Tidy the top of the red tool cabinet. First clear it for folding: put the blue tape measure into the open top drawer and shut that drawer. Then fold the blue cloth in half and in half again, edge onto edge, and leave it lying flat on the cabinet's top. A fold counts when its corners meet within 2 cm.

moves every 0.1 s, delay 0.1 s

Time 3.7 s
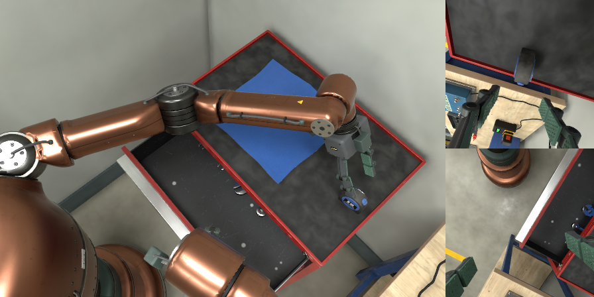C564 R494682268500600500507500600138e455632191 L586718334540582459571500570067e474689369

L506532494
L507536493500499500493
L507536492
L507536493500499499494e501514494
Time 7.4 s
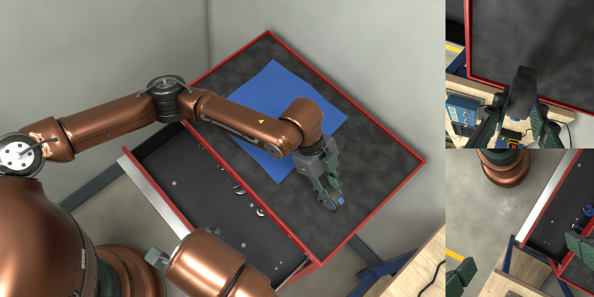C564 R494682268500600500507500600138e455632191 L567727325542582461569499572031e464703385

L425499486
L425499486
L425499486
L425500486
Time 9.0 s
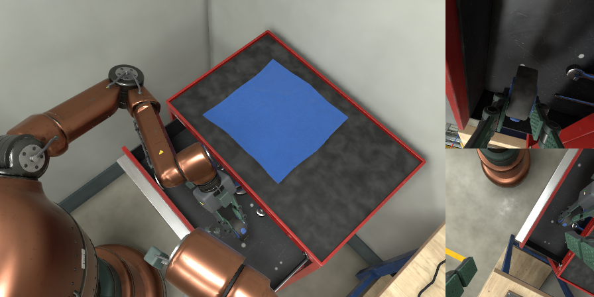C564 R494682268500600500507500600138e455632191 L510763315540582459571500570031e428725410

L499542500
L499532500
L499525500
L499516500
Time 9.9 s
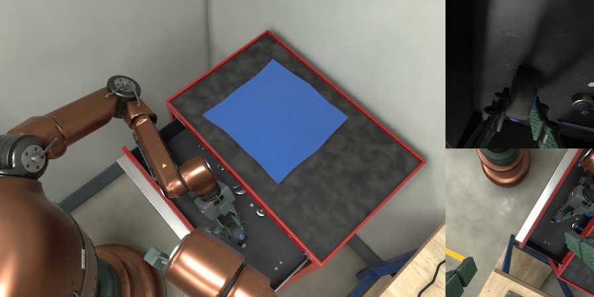C564 R494682268500600500507500600138e455632191 L510780315540582459571500570031e423735407

hold
hold
hold
hold
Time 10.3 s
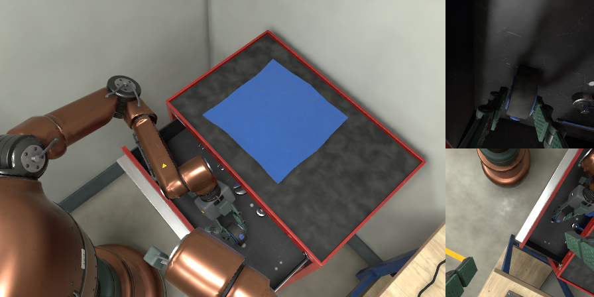C564 R494682268500600500507500600138e455632191 L510780315540582459571500570047e423735407

hold
L499494500
L499480500
L500462500
L500445501
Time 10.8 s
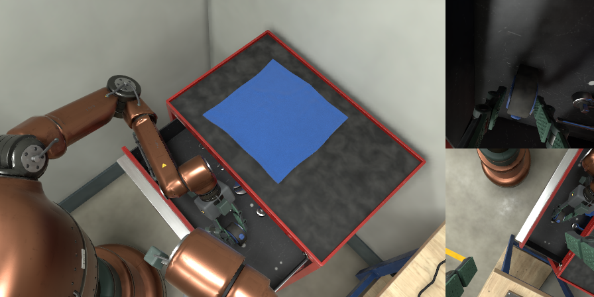C564 R494682268500600500507500600138e455632191 L510779315540582459571500570048e423734408

L500435500
L499429499
L495432497501503501500
L488441492504508500500
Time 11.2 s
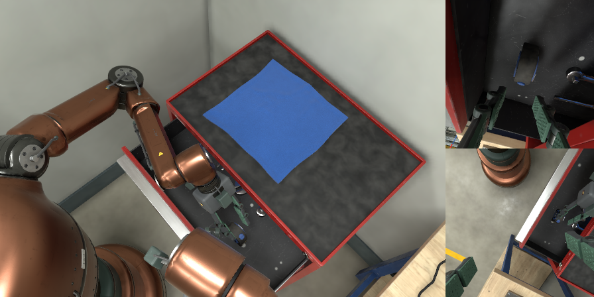C564 R494682268500600500507500600138e455632191 L510760315541582459571500571048e428725410

L483454488507516500500
L479469486510524500500
L477481485513530500500
L475490484514534500500
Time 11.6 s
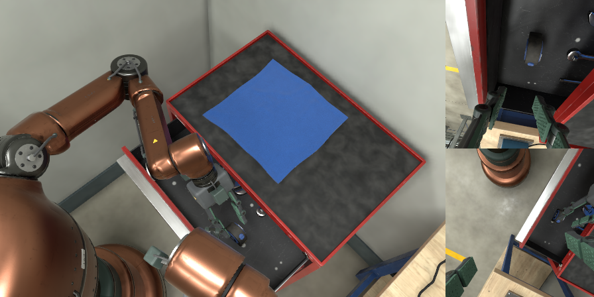C564 R493682268500600500507500600138e455632191 L505743312536584459580496560048e435714411

L473494482515536500497
L471496481515536500500
L470497480516536500500
L470498480516535500500
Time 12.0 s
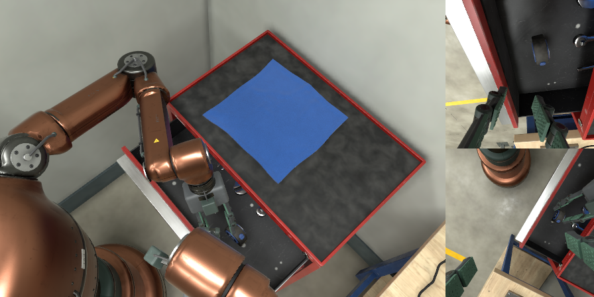C564 R494682268500600500507500600138e455632191 L497741307521590463596488525045e443707407

L470498480516536500500
L470498481515535500500
L471498481515536500500
L471499482515535500500
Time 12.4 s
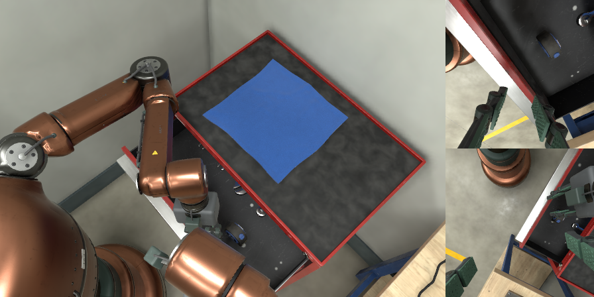C564 R494682268500600500507500600138e455632191 L488740300509596473598486483045e453703399

L473501482516536500500e532486464
L476504484516535500500e530477465
L477511485515533500500e526471469
L478522486512527500500e520480474
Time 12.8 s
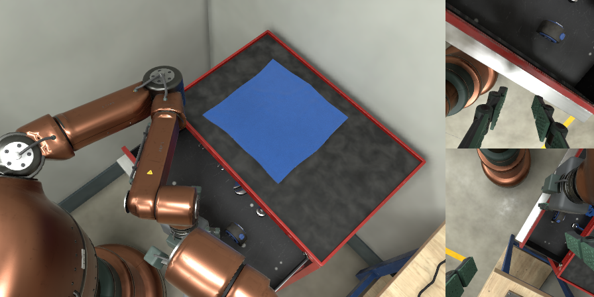C564 R494682268500600500507500600138e455632191 L479740295501599488583492445045e463699388

L480536488508520500500
L486550491
L492555495
L496551498
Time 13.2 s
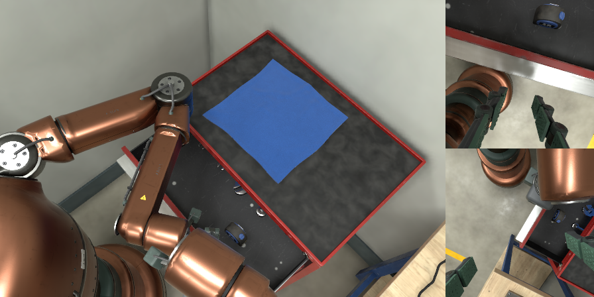C564 R493682268500600500507500600138e455632191 L473750291500600500566500425045e469696380

L498537500
L499521500
hold
L500503500500500500500
